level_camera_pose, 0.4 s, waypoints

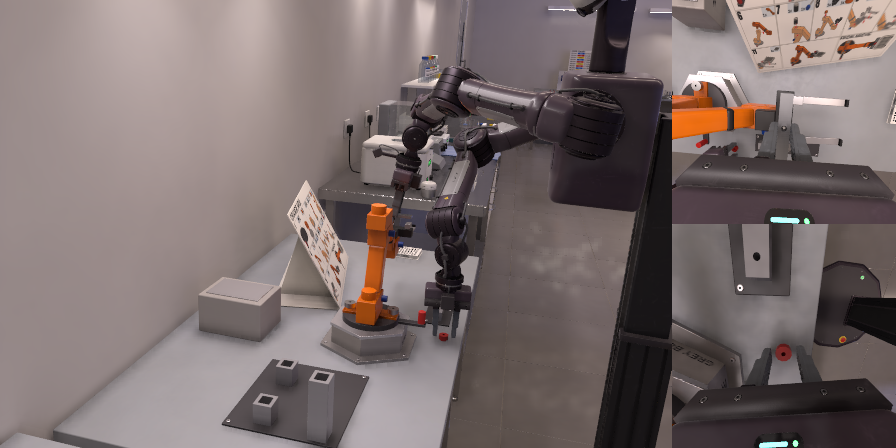R 298 701 1421, 0 100 0, 99 0 -16, 35. L 180 455 1646, -18 98 1, 28 4 96, 17. Base. Camera 1525, 1 29 96, 100 -4 0
R575675605500600500599500484035 L545614662482598501528504596017 B500500500

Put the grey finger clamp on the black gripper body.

R574676605500600500599500484036 L545616661482598501528504596000
